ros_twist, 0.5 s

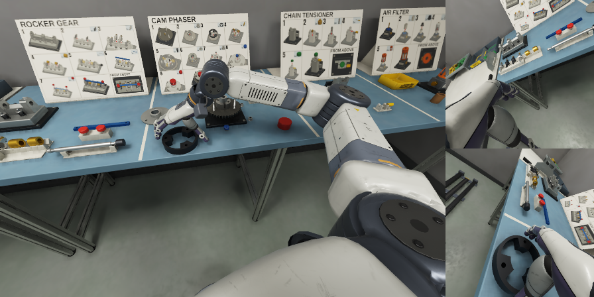R 526 -131 18, 1 2 -100, 58 82 3, 96, tips 15 -30 113, 21 122 113, 4 124 114, -13 124 110, -29 120 89. L 400 400 164, 0 0 -100, -100 0 0, 96, tips 15 12 123, 21 -106 124, 4 -106 125, -13 -107 122, -28 -104 102. Base. Head -31 46. Camera 119 -41 384, 60 -35 -72, -51 -86 0

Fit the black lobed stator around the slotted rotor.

right_twist: {linear: {x: -0.001, y: 0.000, z: -0.009}, angular: {x: 0.00, y: 0.00, z: 0.00}}
right_gripper: {position: 0.096}
right_thumb: {thumb_x: 0.000, thumb_y: 0.000, thumb_z: 0.000}
right_index: {index_x: 0.000, index_y: 0.000, index_z: 0.000}
right_middle: {middle_x: 0.000, middle_y: 0.000, middle_z: 0.000}
right_ring: {ring_x: 0.000, ring_y: 0.000, ring_z: 0.000}
right_little: {little_x: 0.000, little_y: 0.000, little_z: 0.000}
left_twist: {linear: {x: 0.000, y: 0.000, z: 0.000}, angular: {x: 0.00, y: 0.00, z: 0.00}}
left_gripper: {position: 0.096}
left_thumb: {thumb_x: 0.000, thumb_y: 0.000, thumb_z: 0.000}
left_index: {index_x: 0.000, index_y: 0.000, index_z: 0.000}
left_middle: {middle_x: 0.000, middle_y: 0.000, middle_z: 0.000}
left_ring: {ring_x: 0.000, ring_y: 0.000, ring_z: 0.000}
left_little: {little_x: 0.000, little_y: 0.000, little_z: 0.000}
cmd_vel: {linear: {x: 0.000, y: 0.000}, angular: {z: 0.000}}
head: {pan: 0.00, tilt: 0.00}
